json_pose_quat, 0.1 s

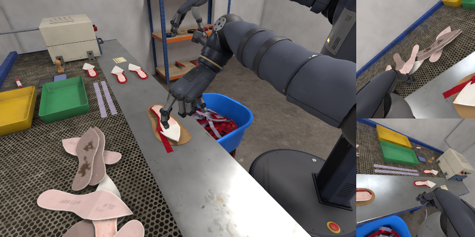R 601 12 267, 0 0 -100, 100 0 0, 96, tips 15 -12 123, 21 106 124, 4 106 125, -13 107 122, -28 104 102. L 509 364 147, 0 0 -100, -69 -72 0, 96, tips 15 12 123, 24 -104 125, 6 -106 125, -10 -40 66, -21 -39 60. Camera 381 769 447, 28 -76 -59, -95 -32 -4
{"right": {"position": [0.601, 0.012, 0.267], "rotation": [0.000, -0.707, -0.707, 0.000], "gripper": 0.096, "thumb": [0.015, -0.012, 0.123], "index": [0.021, 0.106, 0.124], "middle": [0.004, 0.106, 0.125], "ring": [-0.013, 0.107, 0.122], "little": [-0.028, 0.104, 0.102]}, "left": {"position": [0.509, 0.364, 0.147], "rotation": [0.000, 0.929, -0.371, 0.002], "gripper": 0.096, "thumb": [0.015, 0.012, 0.123], "index": [0.024, -0.104, 0.125], "middle": [0.006, -0.106, 0.125], "ring": [-0.010, -0.040, 0.066], "little": [-0.021, -0.039, 0.060]}}

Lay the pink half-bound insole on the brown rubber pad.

{"left": {"position": [0.494, 0.381, 0.150], "rotation": [0.001, 0.929, -0.371, 0.000], "index": [0.024, -0.106, 0.124], "ring": [-0.010, -0.041, 0.066]}}
